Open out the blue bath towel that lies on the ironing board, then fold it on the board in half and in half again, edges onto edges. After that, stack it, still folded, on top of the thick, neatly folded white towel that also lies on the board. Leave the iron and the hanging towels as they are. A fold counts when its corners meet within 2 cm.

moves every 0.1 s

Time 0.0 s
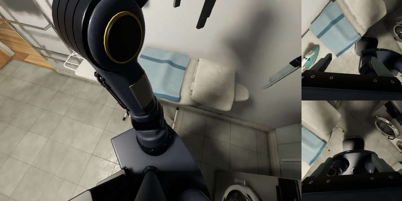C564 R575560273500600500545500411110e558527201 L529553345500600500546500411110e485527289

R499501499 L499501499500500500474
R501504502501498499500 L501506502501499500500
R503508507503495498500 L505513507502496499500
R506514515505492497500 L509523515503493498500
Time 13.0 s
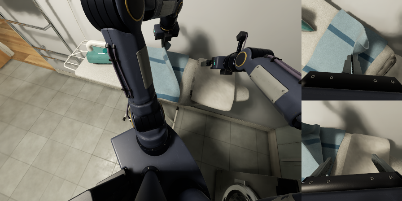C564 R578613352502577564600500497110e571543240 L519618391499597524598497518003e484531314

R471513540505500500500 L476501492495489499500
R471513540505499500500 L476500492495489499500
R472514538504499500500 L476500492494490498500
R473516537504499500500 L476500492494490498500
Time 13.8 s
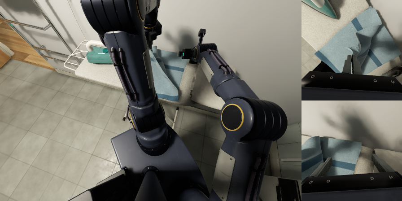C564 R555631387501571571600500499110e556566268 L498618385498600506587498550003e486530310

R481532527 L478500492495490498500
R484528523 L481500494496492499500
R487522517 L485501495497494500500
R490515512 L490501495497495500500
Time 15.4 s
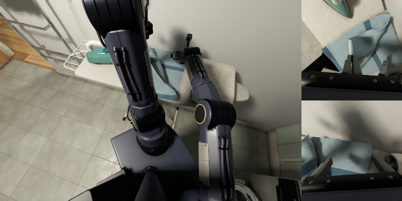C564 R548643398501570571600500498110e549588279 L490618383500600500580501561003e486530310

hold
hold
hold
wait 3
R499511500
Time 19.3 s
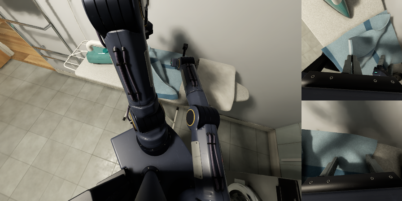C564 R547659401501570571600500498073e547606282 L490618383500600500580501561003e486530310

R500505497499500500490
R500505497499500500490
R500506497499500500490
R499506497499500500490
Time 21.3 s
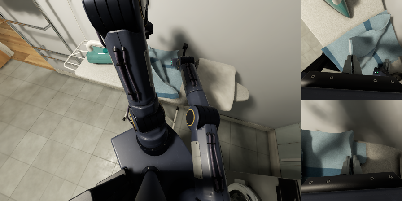C564 R548659401502570572600499498007e547605282 L490618383500600500580501561003e486530310

hold
R498506497
hold
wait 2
R497505497
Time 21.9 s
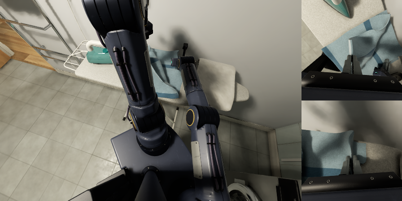C564 R548659401502570571600499498007e547606282 L490618383500600500580501561003e486530310

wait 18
R498505497
hold
hold
R500496495500501502500 L499495500501499499500
R502485493501502503500 L499490501501498499500
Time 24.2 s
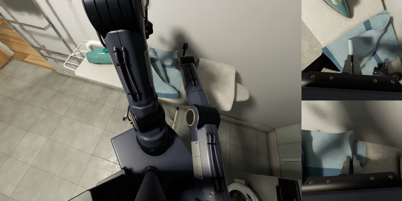C564 R548658401502570571600499498007e547603281 L490617383500600500580500561003e486530310

R505470491502503504490 L500484501500496500500
R507457490503504504500 L500480501500495500500
R508453489504505504500 L499478501500495500500
R508454489504505504500 L499478502500495500500
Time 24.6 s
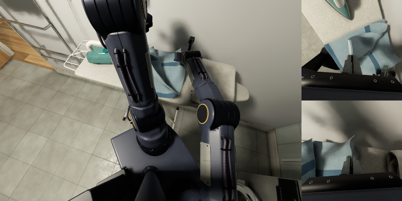C564 R550642397502567574600506492005e550584277 L490609384500600500575500566003e487529308

R509455490503505505500 L499478503500494500500
R510457489503506505500 L500478502500494500500
R513456488503508506500 L500478502500495500500
R515457487503509508500 L499478502500495500500
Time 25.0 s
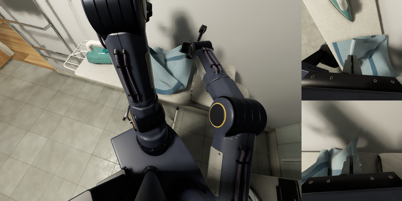C564 R555623393504563577598514484005e552569271 L490599386500600500570500572003e487529308

R518460486502510509500 L499478503500495500500
R521462486502511509500 L499479504500495500500
R523461485502512510500 L499479505500494500500
R523463484502512510500 L500480505500494500500
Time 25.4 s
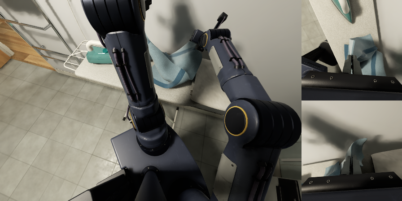C564 R563608388507562578592526471005e554559263 L489590388500600500564500576003e486529309

R523463484503512510500 L500482506502495499500
R524462484503512511500 L500483506504495498500
R524462484502512511500 L500485506505494497500
R524463484502512510500 L501485507506493497500
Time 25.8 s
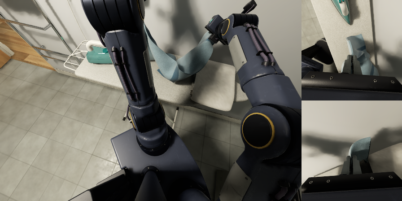C564 R573592382511560579581541457005e557552257 L490582391502600504558496581003e486530310

R527465485503513510500 L501486509506493497500
R530469486504512510500 L501486508506494497500
R536473488506512508500 L500486509506494497500
R541476489509512506500 L500486509506494497500
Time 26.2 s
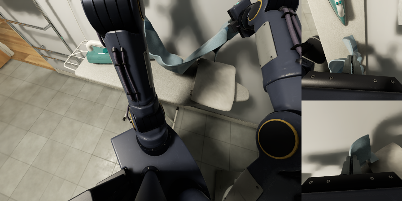C564 R587576376518558580563555446005e560548252 L490575396506599514548485586003e486530310

R542480490511512505500 L500486510506494497500
R543484491512511505500 L501486510506494497500
R544485491511511505500 L501487509506494497500
R545485491511511505500 L500488509506494497500
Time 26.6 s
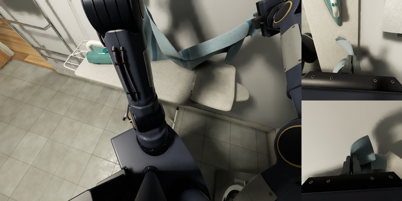C564 R607568372528546584550568446005e564546248 L491569401509597523540476589003e485530311

R544483491512511504500 L500488510506493497500
R545484491511511504500 L501489511506494497500
R545486493511512505500 L501491512507495497500
R542489497513511504500 L501493513507496497500
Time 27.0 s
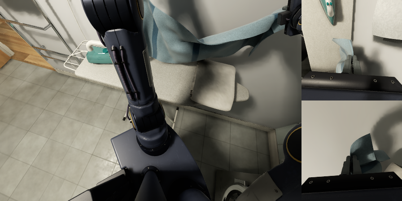C564 R624562370538536585538578450005e569548249 L491565406510595531531468589003e485530311

R530492501515507501500 L501495513508498497500
R518496504517503497500 L502497513509500497500
R512497505518501495500 L502497513509500497500
R511499506518501495500 L502498515509500497500
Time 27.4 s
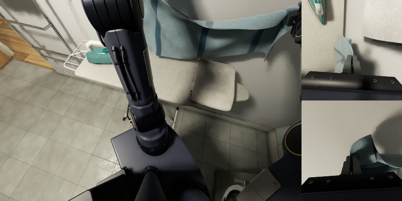C564 R636559371546513588535588468005e573551250 L492563413514589543527455585003e485530311

R510499508518501495500 L502499515509500497500
R510500509518501495500 L502500515509500497500
R510499508517500495500 L502500514508500498500
R509500506515500495500 L501500512507500498500
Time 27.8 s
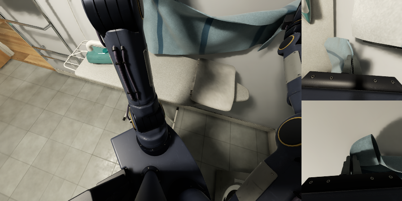C564 R641559375547488587541590490005e578558254 L493563420517583554525444579003e485530311

R506499504512500496500 L501500509506500498500
R503499502509500498500 L500500505505500498500
R501499499505500499500 L500499502
R500500498502500499500
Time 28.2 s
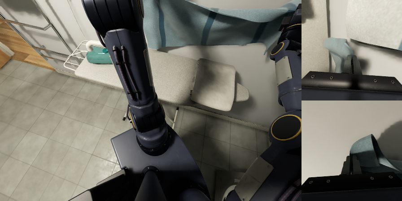C564 R643559377547476585545589501005e580564257 L494563423519579559524438575003e485530311

R500500498
hold
hold
hold
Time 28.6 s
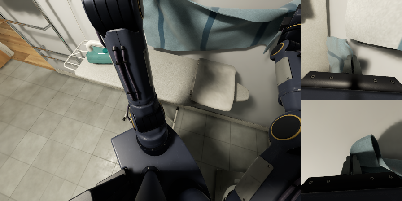C564 R643559377547475585545589501005e581564257 L494563424519579559524438575003e485530311

hold
hold
hold
hold
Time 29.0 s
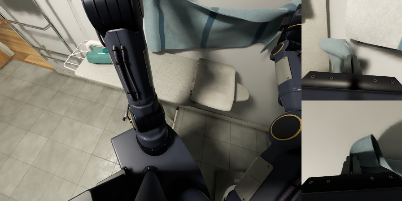C564 R643559377547475585545589501005e581564257 L494563424519579559524438575003e485530311

hold
hold
hold
hold
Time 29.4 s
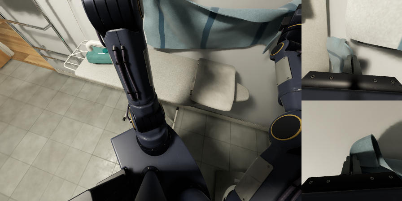C564 R643559377547475585545589501005e581564257 L494563424519579559524438575003e485530311

hold
hold
hold
hold
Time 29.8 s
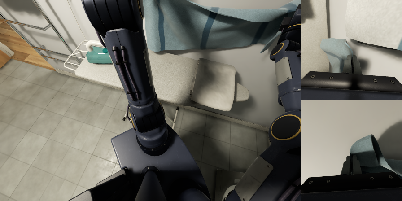C564 R643559377547475585545589501005e581564257 L494563424519579559524438575003e485530311

hold
hold
hold
hold
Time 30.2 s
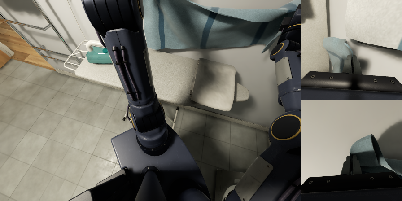C564 R643559377547475585545589501005e581564257 L494563424519579559524438575003e485530311

hold
hold
hold
hold
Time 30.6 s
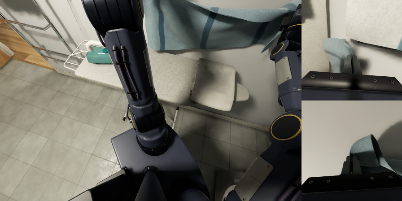C564 R643559377547475585545589501005e581564257 L494563424519579559524438575003e485530311

hold
hold
hold
hold
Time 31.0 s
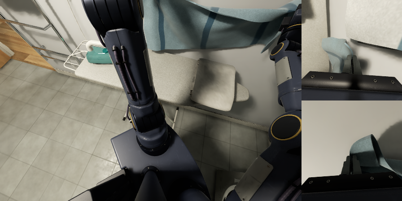C564 R643559377547475585545589501005e581564257 L494563424519579559524438575003e485530311

hold
hold
hold
hold
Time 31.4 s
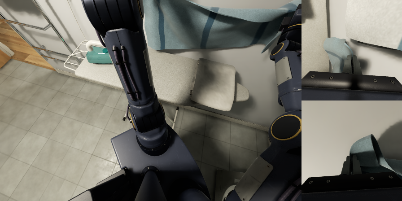C564 R643559377547475585545589501005e581564257 L494563424519579559524438575003e485530311

hold
hold
hold
hold
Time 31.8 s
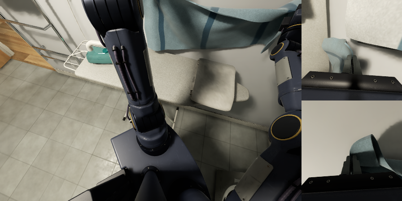C564 R643559377547475585545589501005e581564257 L494563424519579559524438575003e485530311

hold
hold
hold
hold
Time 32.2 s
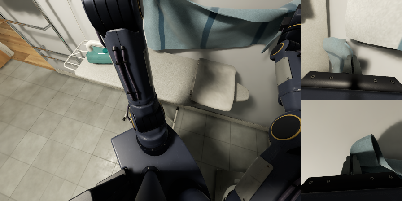C564 R643559377547475585545589501005e581564257 L494563424519579559524438575003e485530311

hold
hold
hold
hold
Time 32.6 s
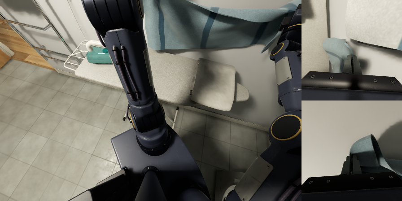C564 R643559377547475585545589501005e581564257 L494563424519579559524438575003e485530311

hold
hold
hold
hold
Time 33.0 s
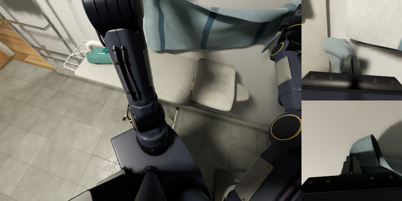C564 R643559377547475585545589501005e581564257 L494563424519579559524438575003e485530311

hold
R499500499500500500500 L499501499
R500505501495500503500 L500507502
R501510504490500507500 L501514507
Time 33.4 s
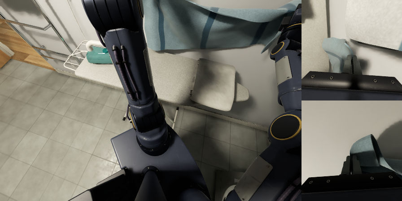C564 R643560378547479586543590498005e580564258 L494564424519579559524438575003e485530312

R501517506487501509500 L502522510
R499524506486501510500 L502528510
R493526498486500510500 L496530500
R490522486487501509500 L489527486
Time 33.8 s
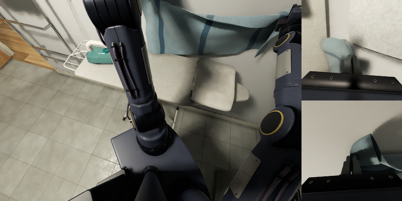C564 R643569380549503587531593480005e576564259 L494575428519579558524438575003e484531314

R487520477486501510500 L485523475
R487519475486501510500 L485521473
R488520475486501510500 L486523473499500501500
R488521476486501509500 L486524474498500501500
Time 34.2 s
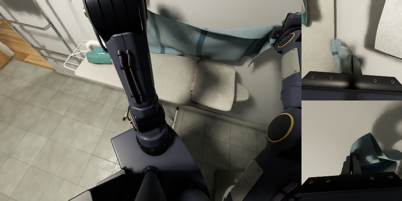C564 R637577371548527584517590461005e569554255 L488585418519579559524438575003e487528306

R488521477486501509500 L487524474497500501500
R488521476485501510500 L487525473497500501500
R489521476486501510500 L487524473497500501500
R489521475486501509500 L487525473497500501500
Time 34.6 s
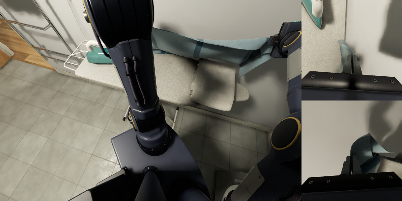C564 R633585363544547576506583445005e565549251 L484594408518581556525442577003e490527301

R488522476486500509500 L488525474497500501500
R488522476485500510500 L488526473497500501500
R489522477486501510500 L488526474497500501500
R490522477486501509500 L489525474
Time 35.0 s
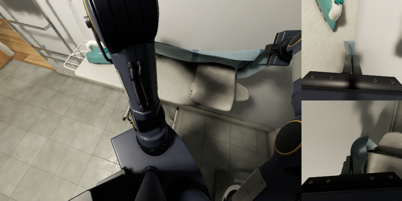C564 R627596352535569563494569428005e564547250 L478606396517584552526446580003e491526298

R491523477486501509500 L490527474
R492523477487501509500 L491527475
R492523478491500507500 L491527476e503500500
R492524479497500505500 L491527476501499500500
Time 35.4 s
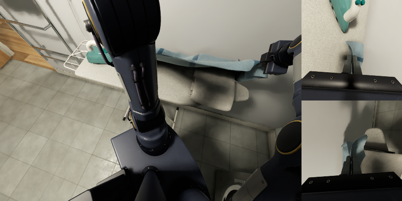C564 R624605343527583549486554417005e565547249 L474618386517584551526446580003e491526296

R492523479501501504500 L491527475
R493522478503501502500 L491527475501500500500
R493523478503501502500 L491527476
R492523478504501502500 L492527476501500499500
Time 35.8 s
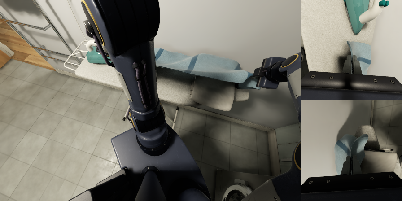C564 R621615334524582552483556419005e565542243 L470630376517583553525445579003e490527298

R492523479504501502500 L492527476
R493523478503500502500 L491528475
R493523478503500503500 L491528476
R493522479504501503500 L492528477501500501500
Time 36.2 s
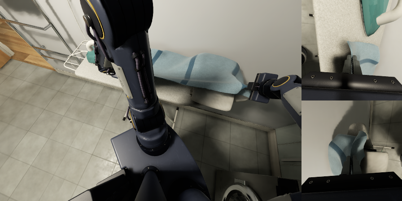C564 R618625326522580556481560422005e568539236 L467641366517583553525444579003e487528305

R493521480504501502500 L492526477
R493519483504501502500 L492522480501500500500
R495516486504501502500 L494518484
R497510489504501502500 L496513489
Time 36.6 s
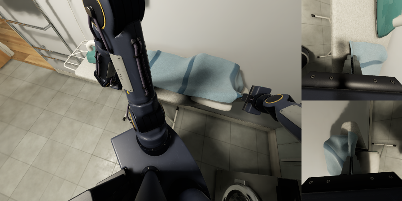C564 R615633319521577560478564426005e574539230 L464651358517582555524443578003e484532316

R498505493 L498508493
hold
hold
hold
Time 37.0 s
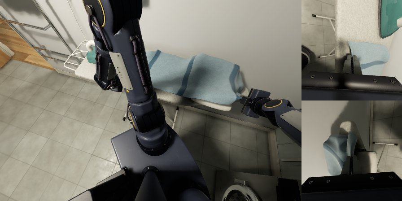C564 R614635318520576562477565427005e577539229 L464653357517582554525443578003e483533318

hold
R500500498500500501500
hold
hold
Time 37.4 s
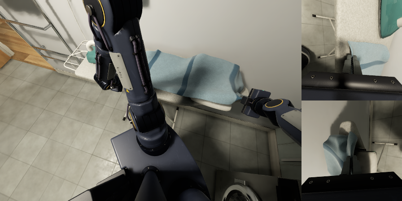C564 R614635317520576561477564427005e577539228 L464653357517582554525443578003e483533318

hold
hold
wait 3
L498501495
L496501491
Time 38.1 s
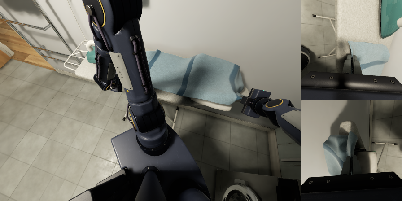C564 R614634318519577561477564427005e577539228 L464653356517582554525443578003e483533318

L495502487
L494503485
L494503484
L494502485
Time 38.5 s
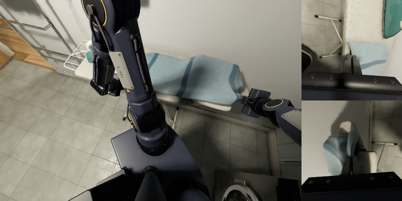C564 R614634318519577561477564427005e577539228 L461653350517582555525443578003e481534320

L495501489
R500501499 L496502492
L498502495
hold
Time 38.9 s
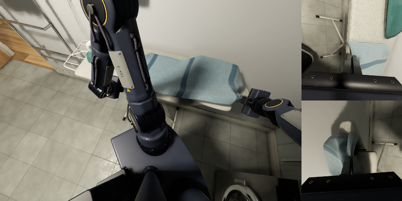C564 R614635318519577561477564427005e577539229 L460653348517582554525443578003e481534321

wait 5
R500500498500500500540 L499501499500500500540
R500500498500500500540 L499501499500500500540
R499500499500501500540 L499501498500500500540
R499500499500501500540 L499500498501500500540
R499501499500500500540 L499500499501500500540
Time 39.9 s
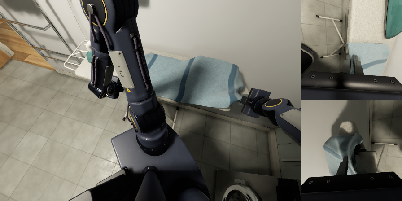C564 R614634318520577561477564427020e576539229 L460653348518582554525443578009e480535321

R500501498500500500540 L500501499500500500540
R500501498500500500528 L500501499500500500539
hold
hold
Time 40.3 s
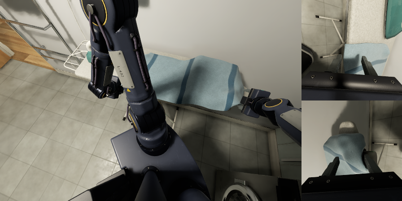C564 R614635318520577561477564427070e576539229 L460653348518582555525442578062e480535321

R500500499
hold
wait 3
R499500498 L500500497
R498497492 L498494491
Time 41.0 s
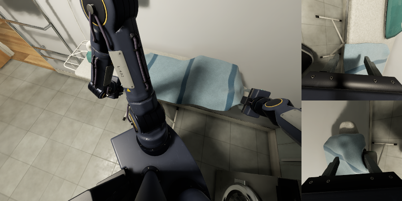C564 R614634317520577561477564427070e576539229 L460653347518582555525442578070e480534321

R496492485 L495487483
R493485478 L493476476
R491480473 L493466473
R491475473 L499458482e540482446
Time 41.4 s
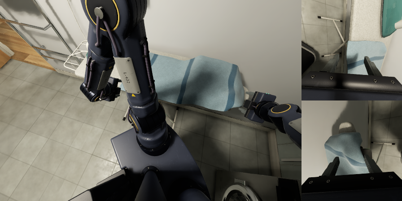C564 R612628309520577561477564427070e572534220 L458643339517582555525442578070e488529309

R493472477 L506455496e547487443
R495468485 L509454505e549494445
R497467491 L512456509499501500500e544502455
R494465497 L515461515499503501500e537505465
